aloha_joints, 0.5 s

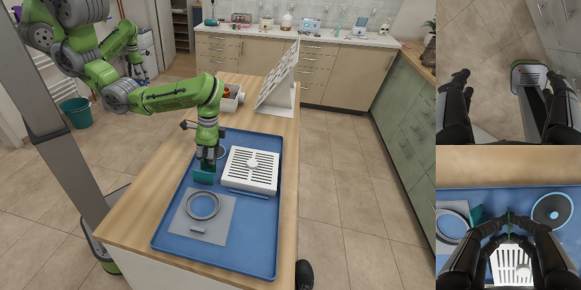R joints 62 -27 66 71 123 144 27, 250 -512 61, -1 0 -100, 82 57 0, 0, tips 19 -6 147, 18 8 147, -18 8 146, -18 -7 146. L joints 14 -32 55 92 65 -154 141, 373 267 56, 0 0 -100, 0 -100 0, 126, tips 18 74 147, 18 -74 147, -18 -74 147, -18 74 147. Torso joints 790. Base. Camera -90 -942 581, 51 58 -64, 76 -65 1
[0.236, -0.561, 0.955, 1.612, 1.134, -2.683, 2.468, 1.00, 0.018, 0.074, 0.147, 0.018, -0.074, 0.147, -0.018, -0.074, 0.147, -0.018, 0.074, 0.147, 1.075, -0.467, 1.156, 1.242, 2.143, 2.512, 0.466, 0.00, 0.019, -0.006, 0.147, 0.018, 0.008, 0.147, -0.018, 0.008, 0.146, -0.018, -0.007, 0.146, 0.790, 0.000, 0.000, 0.000]

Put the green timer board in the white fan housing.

[0.236, -0.561, 0.955, 1.612, 1.133, -2.682, 2.468, 1.00, 0.018, 0.074, 0.147, 0.018, -0.074, 0.147, -0.018, -0.074, 0.147, -0.018, 0.074, 0.147, 1.072, -0.468, 1.160, 1.242, 2.140, 2.517, 0.467, 0.00, 0.019, 0.002, 0.144, 0.018, -0.002, 0.142, -0.018, -0.002, 0.142, -0.018, 0.001, 0.143, 0.790, 0.000, 0.000, 0.000]
